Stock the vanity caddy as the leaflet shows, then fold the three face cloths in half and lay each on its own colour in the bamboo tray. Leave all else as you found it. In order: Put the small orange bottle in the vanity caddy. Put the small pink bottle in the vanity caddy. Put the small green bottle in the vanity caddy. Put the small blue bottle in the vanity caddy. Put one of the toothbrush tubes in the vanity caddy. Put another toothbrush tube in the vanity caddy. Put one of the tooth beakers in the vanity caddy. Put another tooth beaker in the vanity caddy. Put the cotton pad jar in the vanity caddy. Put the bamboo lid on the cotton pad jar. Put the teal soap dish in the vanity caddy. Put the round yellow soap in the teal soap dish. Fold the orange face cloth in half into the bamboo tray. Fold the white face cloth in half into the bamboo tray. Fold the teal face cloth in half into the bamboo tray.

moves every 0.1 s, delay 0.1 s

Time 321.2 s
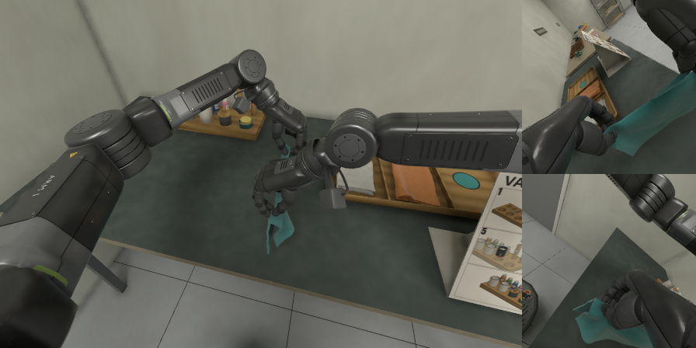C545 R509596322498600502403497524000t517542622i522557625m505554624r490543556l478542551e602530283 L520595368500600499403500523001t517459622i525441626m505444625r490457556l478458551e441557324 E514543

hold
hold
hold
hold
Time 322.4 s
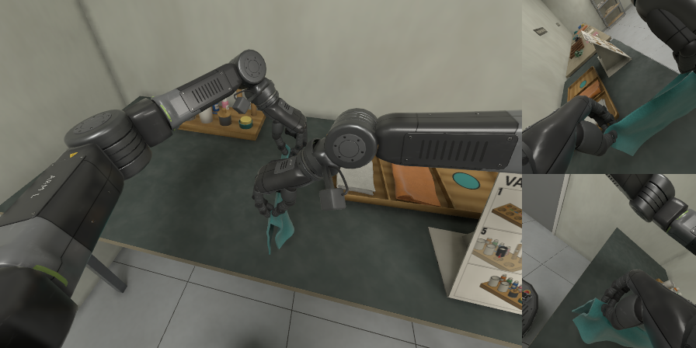C545 R509596322498600502403497524000t517542622i522557625m505554624r490543556l478542551e602530283 L520595368500600499403500523001t517459622i525441626m505444625r490457556l478458551e441557324 E514543

hold
hold
hold
hold
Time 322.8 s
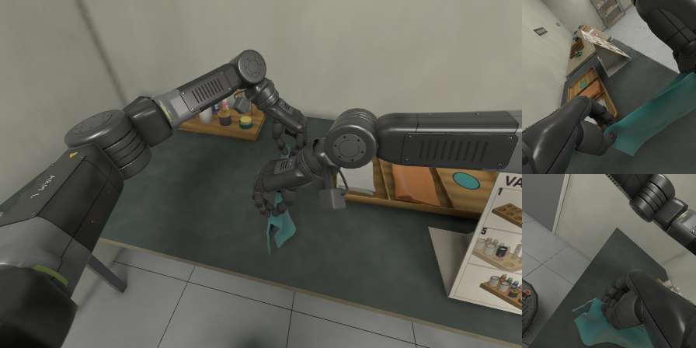C545 R509596322498600502403497524000t517542622i522557625m505554624r490543556l478542551e602530283 L520595368500600499403500523001t517459622i525441626m505444625r490457556l478458551e441557324 E514543

hold
hold
hold
hold
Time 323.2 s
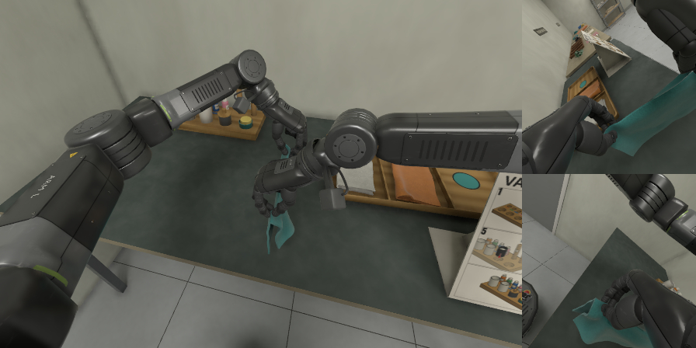C545 R509596322498600502403497524000t517542622i522557625m505554624r490543556l478542551e602530283 L520595368500600499403500523001t517459622i525441626m505444625r490457556l478458551e441557324 E514543

hold
hold
B501499500
B507494499
R501499499 B515487497
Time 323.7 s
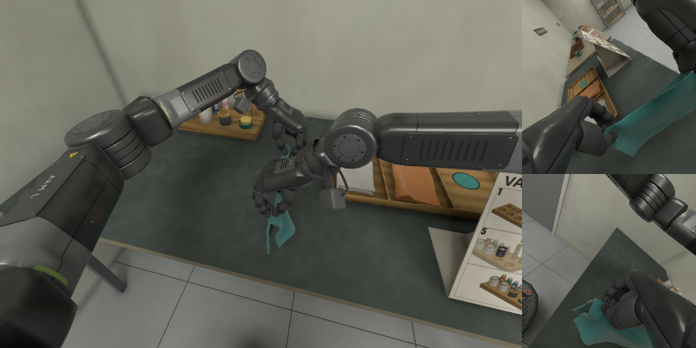C545 R509596323498600502403498524000t517542622i522557625m505554624r490543556l478542551e603530284 L521595369500600499403500523001t517459622i525441626m505444625r490457556l478458551e442557325 E514543

B523479496
B531472494
B538466493
B544462492
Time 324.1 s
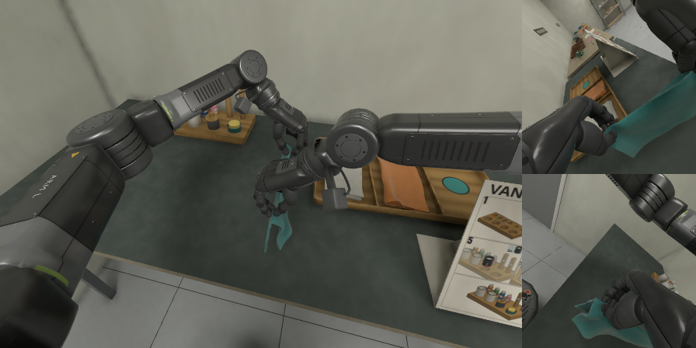C545 R510596323498600502403497524000t516542622i522557625m505554624r490543556l478542551e603530284 L521595369500600499403500523001t517459622i525441626m505444625r490457556l478458551e442557325 E514543

B547458492
B550456492
B552454491
B552453490
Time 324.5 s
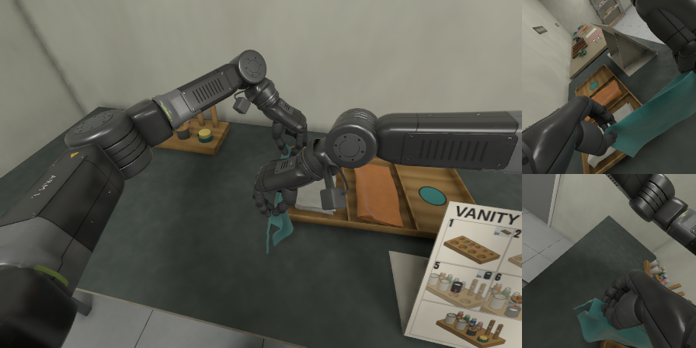C545 R509596323498600502403497524000t516542622i522557625m505554624r490543556l478542551e602530283 L520595368500600499403500523001t517459622i525441626m505444625r490457556l478458551e442557324 E514543

B551454491
Lm500512494 B548457492
B544461492
Lt501478490 B538466493
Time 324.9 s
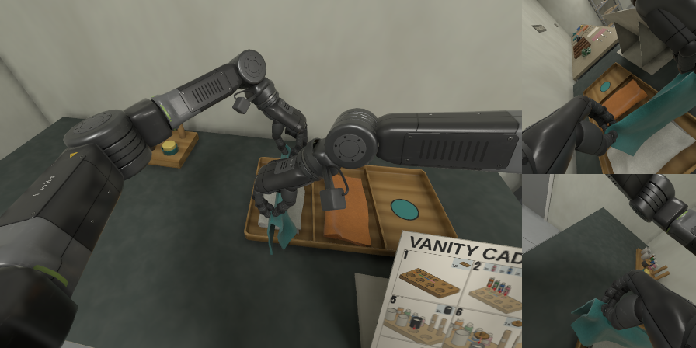C545 R508596322497600501403497524000t516542622i522557625m505554624r490543556l478542551e601530283 L520596368500600499403500523001t517459622i525441626m506444625r490457556l478458551e440557323 E514543

B533471494
Li496516494 B525478496
B517485497
Lm499512494 B508492498
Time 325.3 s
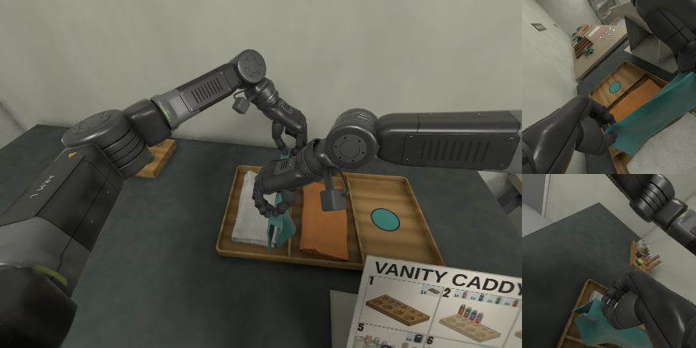C545 R508596322497600502403497524000t516542622i522557625m505554624r490543556l478542551e600529282 L520596368499600499403500523001t517459622i523441626m506444625r490457556l478458551e439557323 E514543

Li497517493 B503493498
Lm500512494 B504486497
B507472494
Rm500489494 B511458490
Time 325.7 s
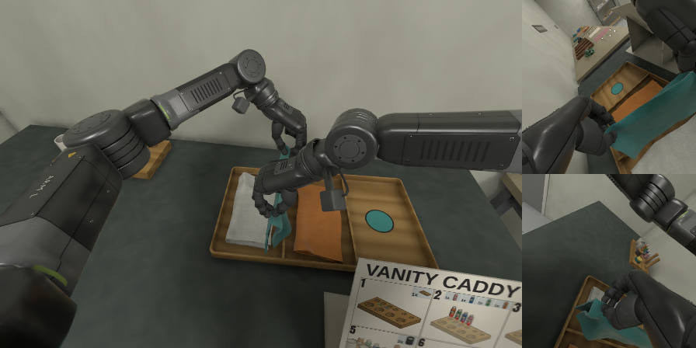C545 R510596322499600502403498524000t516542622i522557625m505554624r490543556l478542551e605530284 L521595368501600499403501523001t517459622i523441626m506445625r490457556l478458551e444557325 E514543

B514448487
B516442486
B516439486
B515440487
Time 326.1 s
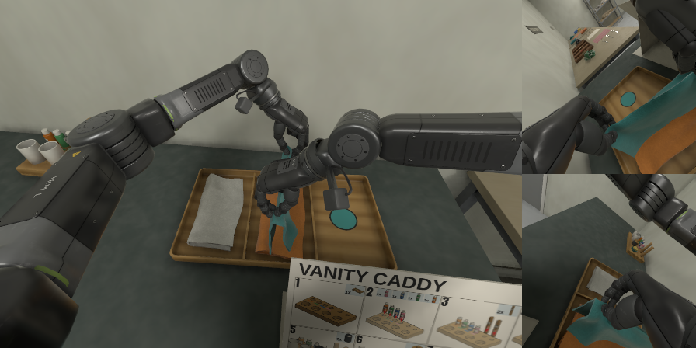C545 R509596322497600501403497524000t516542622i522557625m505554624r490543556l478542551e601530283 L520596368500600499403500523001t517459622i523441626m507445625r490457556l478458551e441557324 E514543

B514446488
B512455489
B509466491
B505480495
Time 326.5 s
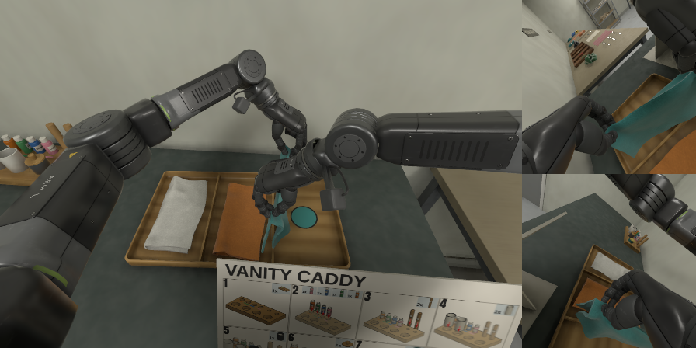C545 R508596322497600502403497524000t516542622i522556625m505554624r490543556l478542551e600530283 L520595368499600499403500523001t517459622i523441626m507445625r490457556l478458551e439557324 E514543

hold
hold
hold
hold
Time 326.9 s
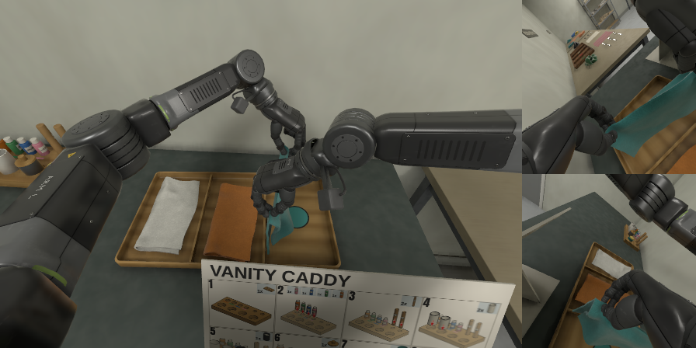C545 R509596322498600502403498524000t516542622i522556625m505554624r490543556l478542551e602529284 L520595368500600499403501523001t517459622i523441626m507445625r490457556l478458551e441557324 E514543

hold
hold
hold
hold
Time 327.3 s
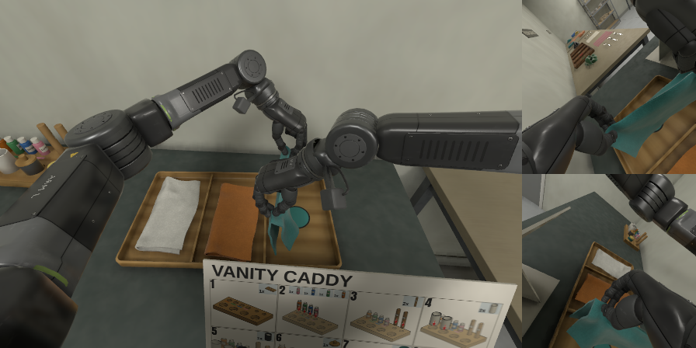C545 R509596322498600502403497524000t516542622i522556625m505554624r490543556l478542551e601530283 L520595368500600499403500523001t517459622i523441626m507445625r490457556l478458551e441557324 E514543

hold
hold
hold
R501499499
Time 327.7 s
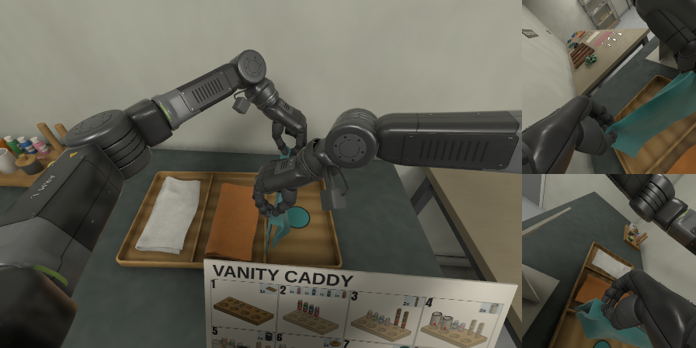C545 R509596322498600502403497524000t516542622i522556625m505554624r490543556l478542551e602530283 L520595368500600499403500523001t517459622i523441626m507445625r490457556l478458551e441557324 E514543

hold
hold
hold
hold
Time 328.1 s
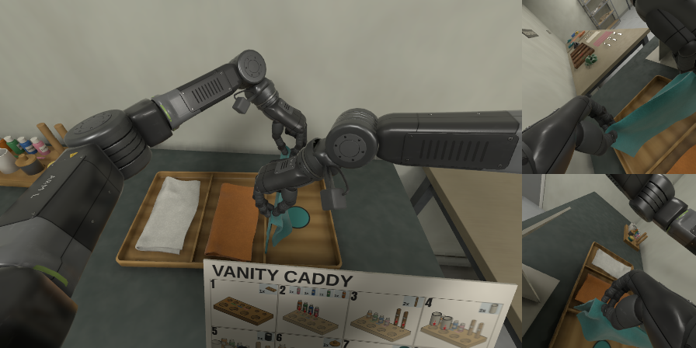C545 R509596322498600502403497524000t516542622i522556625m505554624r490543556l478542551e602530283 L520595368500600499403500523001t517459622i523441626m507445625r490457556l478458551e441557324 E514543

hold
hold
hold
hold
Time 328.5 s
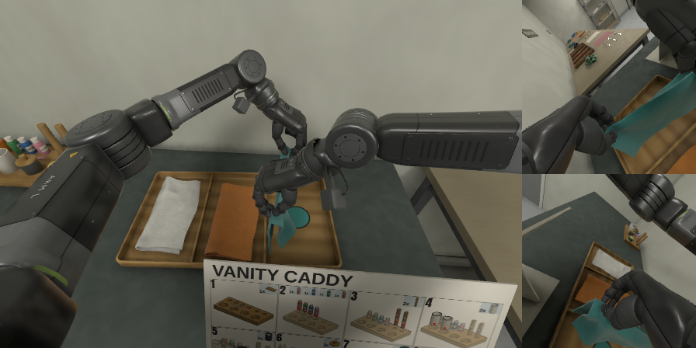C545 R509596322498600502403497524000t516542622i522556625m505554624r490543556l478542551e602530283 L520595368500600499403500523001t517459622i523441626m507445625r490457556l478458551e441557324 E514543

hold
hold
hold
hold
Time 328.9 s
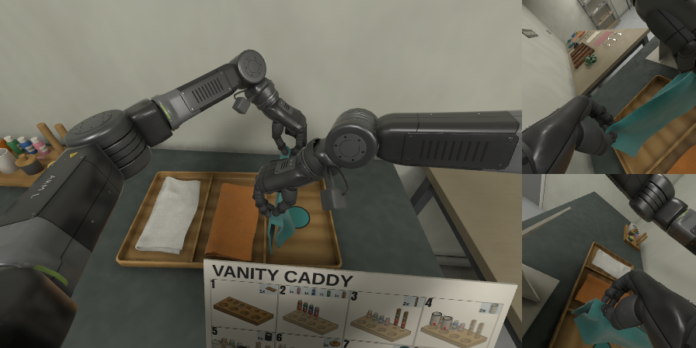C545 R509596322498600502403497524000t516542622i522556625m505554624r490543556l478542551e602530283 L520595368500600499403500523001t517459622i523441626m507445625r490457556l478458551e441557324 E514543

hold
hold
hold
hold
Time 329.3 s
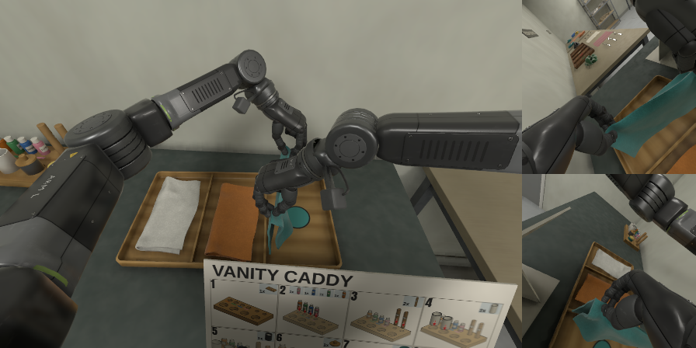C545 R509596322498600502403497524000t516542622i522556625m505554624r490543556l478542551e602530283 L520595368500600499403500523001t517459622i523441626m507445625r490457556l478458551e441557324 E514543

hold
hold
hold
hold
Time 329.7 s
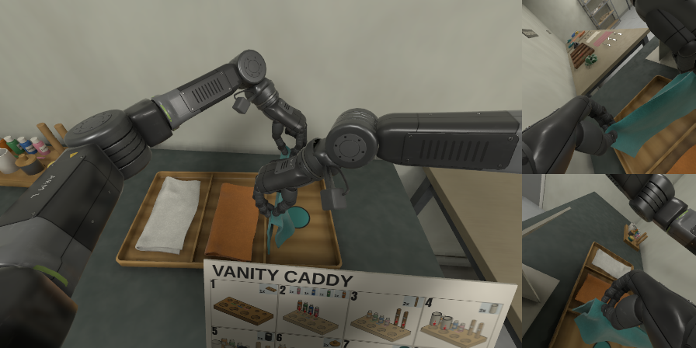C545 R509596322498600502403497524000t516542622i522556625m505554624r490543556l478542551e602530283 L520595368500600499403500523001t517459622i523441626m507445625r490457556l478458551e441557324 E514543

hold
hold
hold
hold
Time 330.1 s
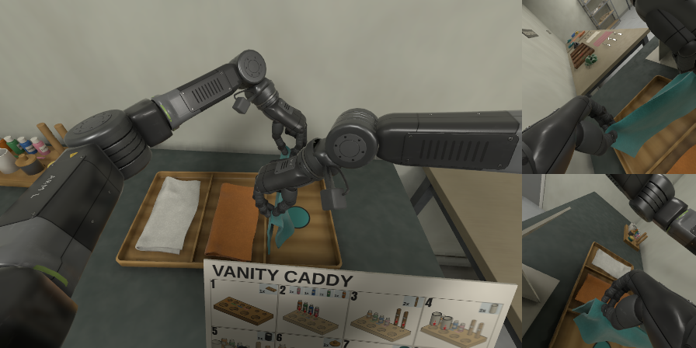C545 R509596322498600502403497524000t516542622i522556625m505554624r490543556l478542551e602530283 L520595368500600499403500523001t517459622i523441626m507445625r490457556l478458551e441557324 E514543

hold
hold
hold
hold
R506499500500499500500 L506499501500499500500
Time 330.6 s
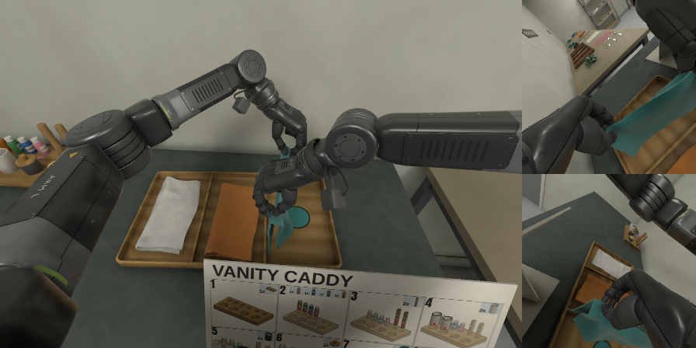C545 R509596322498600502403497524000t516542622i522556625m505554624r490543556l478542551e602530283 L520595368500600499403500523001t517459622i523441626m507445625r490457556l478458551e441557324 E514543

R513499502500497500500 L511499503500497500500
R521500504500496500500 L518500504500495500500
R525501504500495500500 L521501505501494500500
R527502503500494500500i499486494 L523502505501494500500
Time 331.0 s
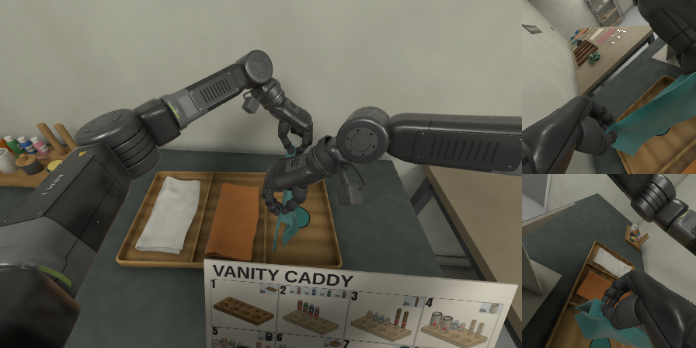C545 R516596324498600502402497519000t516542622i522557625m505554624r490543556l478542551e607534281 L526596370500600499402500517001t517459622i523441626m507445625r490457556l478458551e447557325 E514543

R528502503500493500500 L522502505501493500500
R527503503500493500500e514512491 L521503504500492500500
R526505502500493500500i497487495e511510492 L522504503500492500500e519499499
R525505501500493499500 L522506502501493500500e520499499
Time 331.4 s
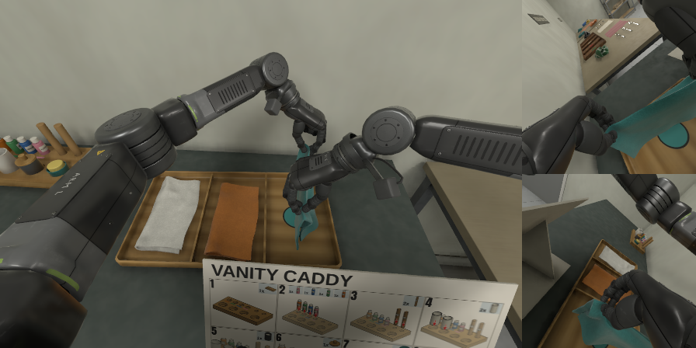C545 R527598326497600501400497509000t517542622i524556625m505554624r490543556l478542551e613539277 L535597372500600498400500507001t517459622i523441626m507445625r490457556l478458551e454557325 E514543

R524504501500494500500 L521506501501495500500e520499498
R524508500500496500500t501522490 L519512499
R524509499500498500500 L518513500
R523511499500499499500 L517514499501499499500
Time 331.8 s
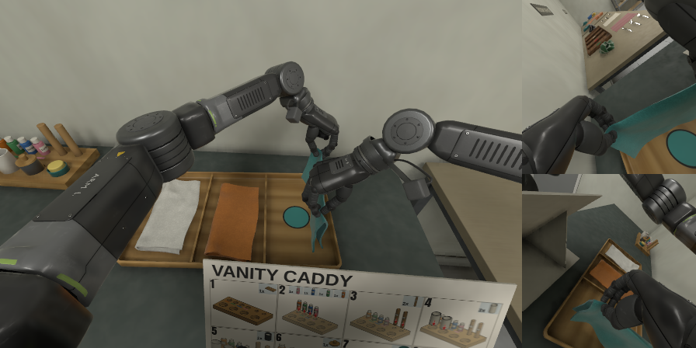C545 R537601326497600502400497503000t517542622i524556625m505554624r490543556l478542551e617544273 L544602373500600499400500502001t517459622i523441626m507445625r490457556l478458551e462558324 E514543

R521513498 L515515498
R515512498 L511512498
R510508498i497486494m500489494 L508508498
L504503499
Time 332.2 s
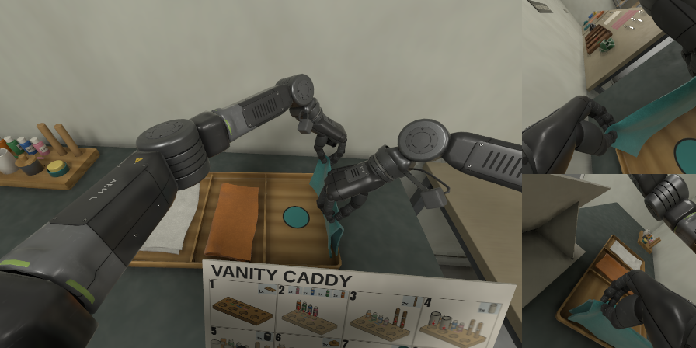C545 R544606326498600501400497502000t517542622i523556625m505554624r490543556l478542551e620547270 L549608373500600499400500502001t517459622i523441626m507445625r490457556l478458551e468560322 E514543

R501500499 L500501499500500500500
R499499499
hold
hold
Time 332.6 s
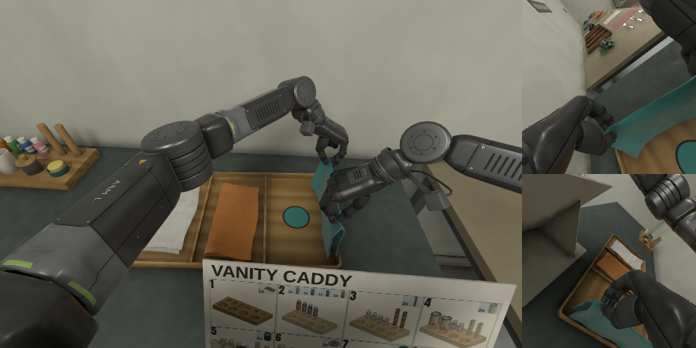C545 R545607326498600501400498502000t517542622i523556625m506554624r490543556l478542551e621547270 L550608373500600499400500502001t517459622i523441626m507445625r490457556l478458551e469561322 E514543

hold
R498499499
hold
hold
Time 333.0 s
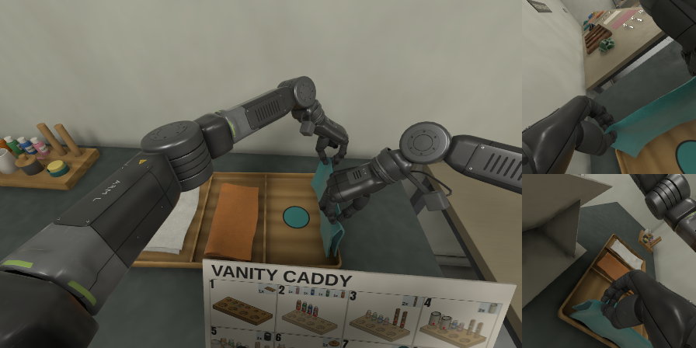C545 R544607326498600501400498502000t517542622i523556625m506554624r490543556l478542551e621547270 L550608373500600499400500502001t517459622i523441626m507445625r490457556l478458551e468561322 E514543

hold
hold
hold
hold
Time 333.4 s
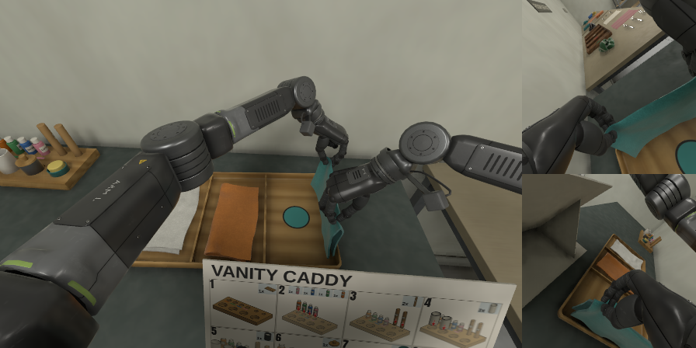C545 R544607326498600501400498502000t517542622i523556625m506554624r490543556l478542551e621547270 L550608373500600499400500502001t517459622i523441626m507445625r490457556l478458551e468561322 E514543

hold
hold
hold
Re499495501
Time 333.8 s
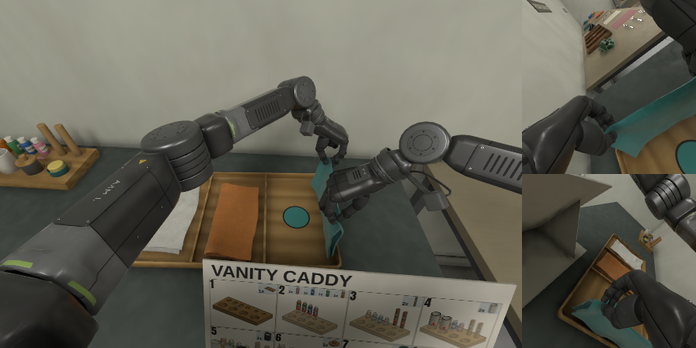C545 R544607326498600501400498502000t517542622i523556625m506554624r490543556l478542551e621547270 L550608373500600499400500502001t517459622i523441626m507445625r490457556l478458551e468561322 E514543

Re497486502
R498498499e495478503
Re494477504
Re494478504
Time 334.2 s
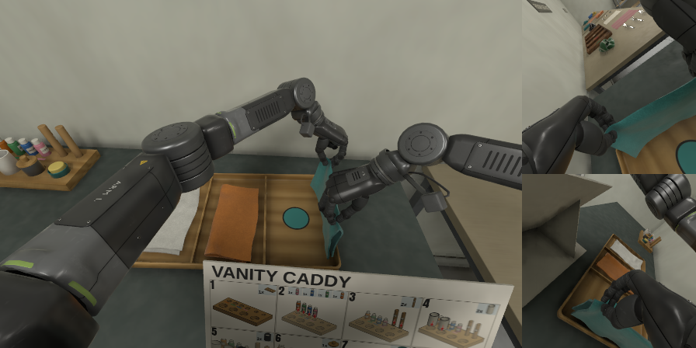C545 R544607326498600502400498502000t517542622i523556625m506554624r490543556l478542551e619540271 L550608373500600499400500502001t517459622i523441626m507445625r490457556l478458551e469561322 E514543

R499500499e492477503
Re492479503
hold
hold
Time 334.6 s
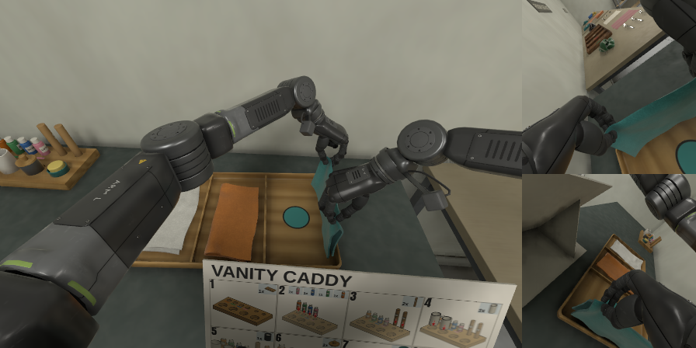C545 R544607326498600501400498502000t517542622i523556625m506554624r490543556l478542551e617532272 L550608373500600499400500502001t517459622i523441626m507445625r490457556l478458551e469561322 E514543

hold
hold
hold
hold
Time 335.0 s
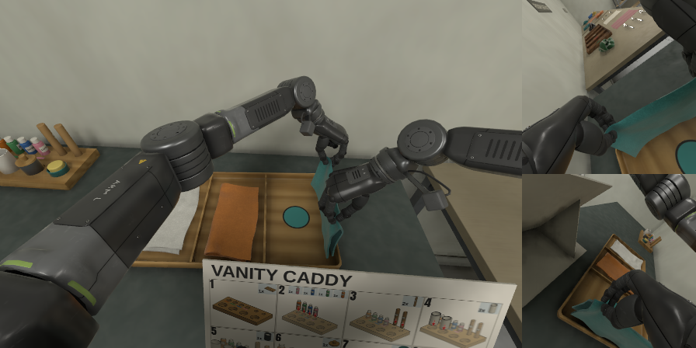C545 R544607326498600501400498502000t517542622i523556625m506554624r490543556l478542551e617533272 L550608373500600499400500502001t517459622i523441626m507445625r490457556l478458551e468561322 E514543

R499502498 L498504499
R499505498 L499509498
R498507499e502512502 L498513498
R496508500 L497512499
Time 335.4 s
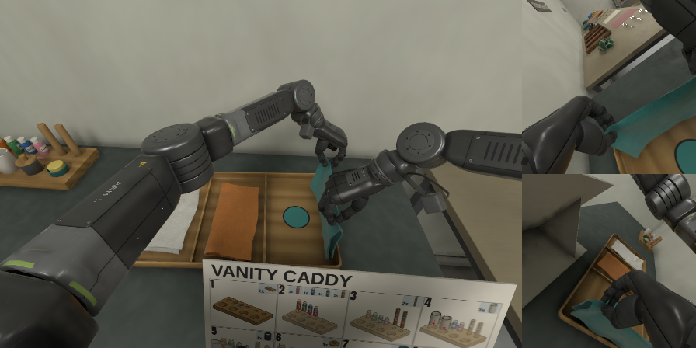C545 R544609326498600501400498502000t517542622i523556625m506554624r490543556l478542551e617535272 L550612373500600499400500502001t517459622i523441626m507445625r490457556l478458551e468563322 E514543

R493508500500500499500 L490509500500500499500
R489508500500500498500 L483507500500500498500
R486507499500500497500 L480505500500500497500
R486507499500500497500 L481505500500500497500
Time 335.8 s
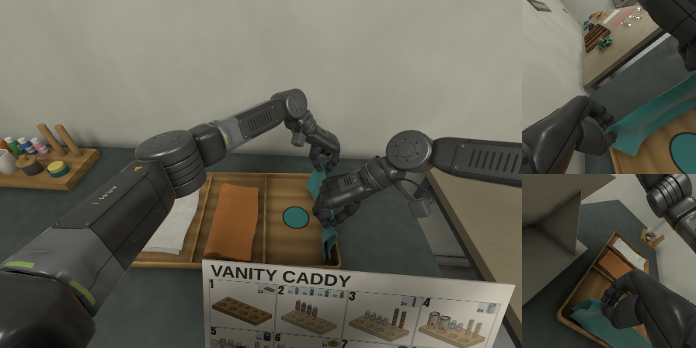C545 R540613326500600501400500502000t517542622i523556625m506554624r490543556l478542551e614537275 L544616373502600499400502502001t517459622i523441626m507445625r490457556l478458551e462566323 E514543

R487507499500500497500 L482505499500500497500
R487508499500500497500 L482506499500500497500
R486508499500500497500 L482507500500500497500e481507500
R485508499500500497500 L482509500499500496500e483507500
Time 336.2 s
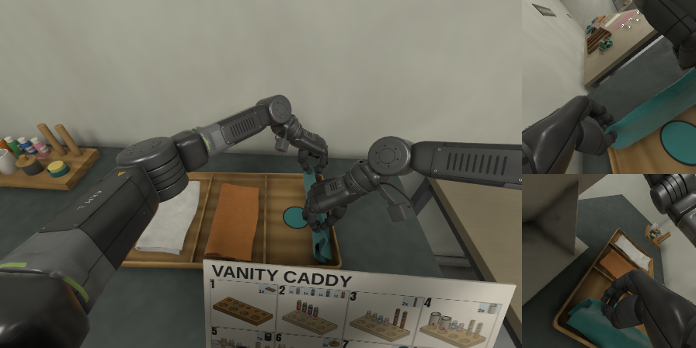C545 R536616326504600501400504502000t517542622i523556625m506554624r490543556l478542551e611536278 L538618373506600499400506502001t517459622i523441626m507445625r490457556l478458551e455569323 E514543

R485509499500500496500 L483508500500500496500
R485509499501500496500 L483508500500500496500
R485510499501500497500e482497512 L484509500500500496500
R486512499500500497500 L485510500500500496500
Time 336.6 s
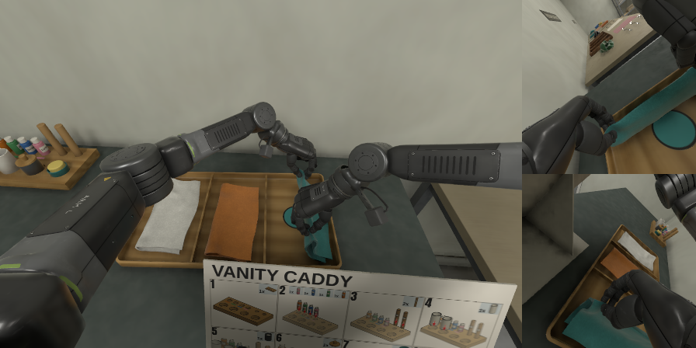C545 R530621326509600501400509502000t517542622i523556625m506554624r490543556l478542551e603535284 L531623373512599499401512502001t517459622i523441626m507445625r490457556l478458551e446573321 E514543

R486512500500500496500 L487509499500500496500
R487513499500500496500 L488510499500500497500
R489510499500500497500 L490508500500500497500
R493507499500500498500 L493506500
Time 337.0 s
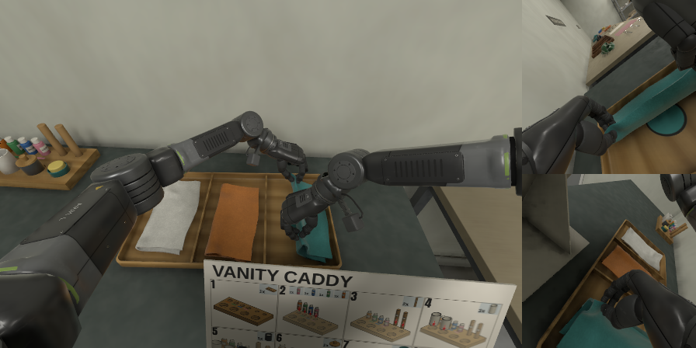C545 R525626326515599501401515502000t517542622i523556625m506554624r490543556l478542551e596535288 L526627374517599499401517502001t517459622i523441626m507444625r490457556l478458551e442577320 E514543

R496503499 L496503499500500499500
L499500499
hold
hold
hold
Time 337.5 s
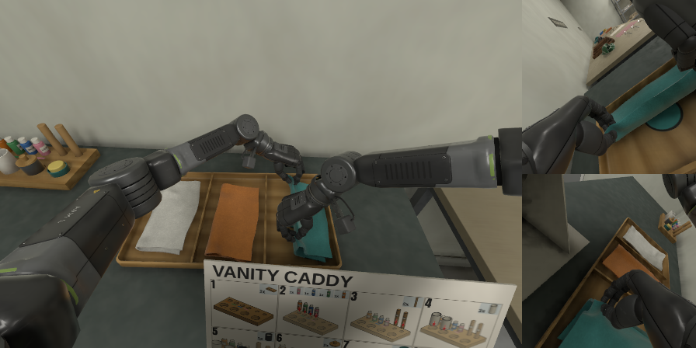C545 R524627327515599501401515502000t517542622i523556625m506554624r490543556l478542551e595536289 L525628374518598499402518502001t517459622i523441626m507444625r490457556l478458551e441578319 E514543

hold
R501499498 L501499499
hold
L501498499
R501499499
hold
R500500499 L500499499
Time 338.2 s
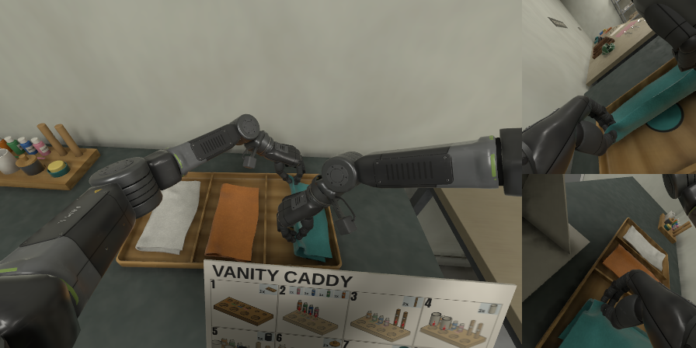C545 R524627326515599501401515502000t517542622i523556625m506554624r490543556l478542551e595536289 L526628374518598499402518502001t517459622i523441626m507444625r490457556l478458551e441578319 E514543

R497502499500500499500 L497501499500500499500
R494505499500500498500 L494504500500500498500
R491507499500500497500 L491507500500500497500
R488509499500500497500e488509507 L489509500500500497500
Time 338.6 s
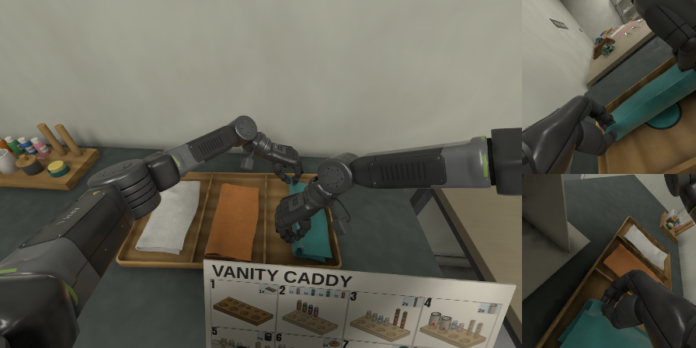C545 R522630327518598500402518502000t517542622i523556625m506554624r490543556l478542551e592536290 L524630374520598499402520502001t517458622i523441626m507444625r490457556l478458551e440580319 E514543

R487509499500500497500e489513507 L489509500500500497500
R487509498500500497500e491515506 L489509500500500497500
R488508499501500497500e491515505 L490508500500500497500
R489509499e493516504 L490508499500500498500
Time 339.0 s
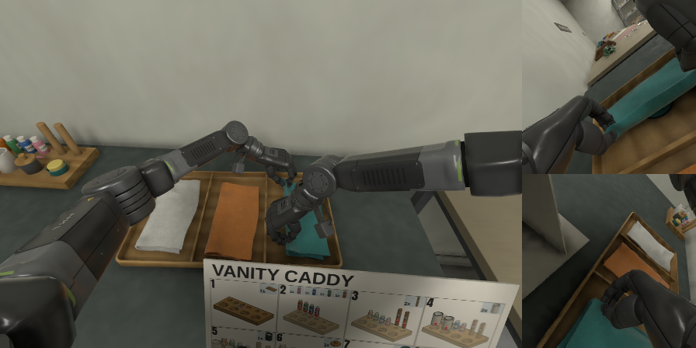C545 R517633326522598501402522502000t517542622i523556625m506554624r490543556l478542551e588541293 L519633374524597498403524502001t517458622i523441626m507444625r490457556l478458551e437583317 E514543

R491507498500500499500e494514503 L492506499
R493506498500500499500e495512503 L494505499500500499500
R496502499
hold
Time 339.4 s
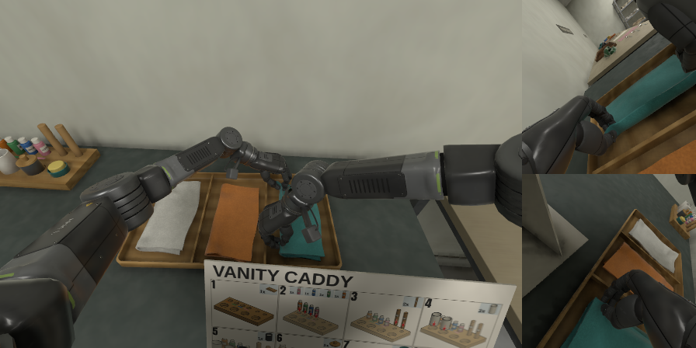C545 R514636326523597501403523502000t517542622i523556625m506554624r490543556l478542551e586546294 L517636374526597498403526502001t517458622i523441626m507444625r490457556l478458551e436585316 E514543

hold
L500499499
hold
Rt500514494i499491497m500493497r500500501l500499501 Lt501486494i499512495m499508495r500501502l500501501
Rt499500500i500499499m500502500r500497504l501498503 Lt499500500i500503498m499499499r500504504l501501503
